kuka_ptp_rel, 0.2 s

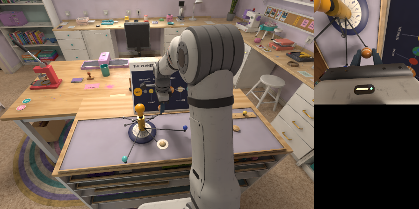R joints -6 24 104 0 51 93, 568 53 117, 0 0 -100, 100 5 0, 32. Torso joints 520. Base. Camera 6 140 658, 73 -8 -67, -11 -99 0

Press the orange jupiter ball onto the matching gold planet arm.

PTP_REL {A1 0.11, A2 0.22, A3 0.22, A4 0.00, A5 -0.45, A6 -0.11}
GRIP(26.6)
